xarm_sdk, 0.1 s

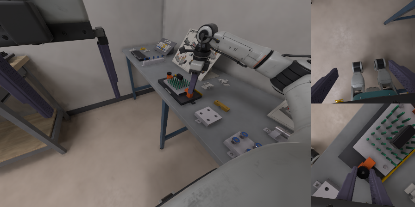R 482 -419 69, 0 -1 -100, 57 -82 0, 29. L 371 31 248, 0 0 -100, 0 -100 0, 128. Base. Head -26 43. Camera 144 -37 402, 66 -32 -68, -44 -90 0
right.set_servo_cartesian([482.2, -418.9, 68.8, 179.8, 0.2, 34.6])
right.set_gripper_position(194)
left.set_servo_cartesian([371.3, 30.5, 248.4, 179.9, 0.0, 0.2])
left.set_gripper_position(850)
base.move(0.0, 0.0, 0.0)
head.move(-25.8, 42.9)

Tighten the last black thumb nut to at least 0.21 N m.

right.set_servo_cartesian([483.0, -417.1, 68.8, 179.8, 0.3, 35.1])
right.set_gripper_position(281)
left.set_servo_cartesian([371.4, 30.9, 248.3, 179.8, 0.0, 0.2])
base.move(0.1, 0.0, 0.0)
head.move(-25.6, 42.9)
